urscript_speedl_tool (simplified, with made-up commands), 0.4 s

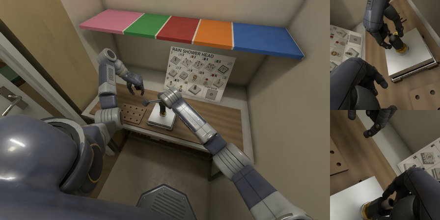R -14 568 450, 0 100 3, -21 -3 98, 19, tips 16 24 125, 14 72 126, 7 45 70, -10 41 62, -22 40 56. L -161 533 529, 0 100 0, -100 0 8, 20, tips 15 -22 124, 15 -72 125, 6 -43 74, -10 -40 66, -21 -39 60. Camera 689, 0 80 61, 100 0 0

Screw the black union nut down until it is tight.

right: speedl(in_tool([0.000, 0.000, 0.000, 0.00, 0.00, 0.00]), a=5)
right: rq_move(228)
right: set_thumb([-0.050, 0.024, -0.001])
right: set_index([0.049, -0.021, -0.001])
right: set_middle([0.000, 0.000, 0.000])
right: set_ring([0.000, 0.000, 0.000])
right: set_little([0.000, 0.000, 0.000])
left: speedl(in_tool([0.000, 0.000, 0.000, 0.00, 0.00, 0.00]), a=5)
left: rq_move(203)
left: set_thumb([0.000, 0.000, 0.000])
left: set_index([0.000, 0.000, 0.000])
left: set_middle([0.000, 0.000, 0.000])
left: set_ring([0.000, 0.000, 0.000])
left: set_little([0.000, 0.000, 0.000])
